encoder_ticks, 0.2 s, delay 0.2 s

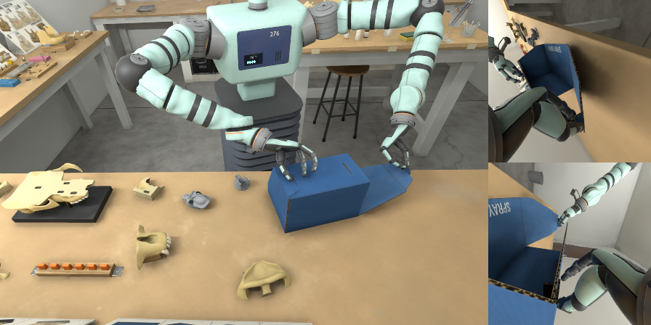R joints 87 56 -103 112 139 36 -116, 543 -51 156, 83 15 -54, 4 95 32, 35, tips 3 11 103, 17 46 105, 3 71 105. L joints 89 75 -113 105 -21 -7 42, 554 258 101, 83 10 -56, 3 97 22, 0, tips 14 -25 104, 17 -35 103, 4 -34 103. Torso joints 308. Base. Camera 993 -299 655, -72 16 -67, 26 96 -4
3036,2689,881,3317,3627,2456,729,35,3,11,103,17,46,105,3,71,105,3057,2900,762,3248,1809,1972,2526,0,14,-25,104,17,-35,103,4,-34,103,308,0,0,2048

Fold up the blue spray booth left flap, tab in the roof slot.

3028,2689,888,3314,3622,2451,740,37,14,9,104,17,46,105,3,71,105,3369,2651,381,3294,2186,1735,2378,0,15,-51,93,14,-20,93,5,-28,98,306,0,0,2048
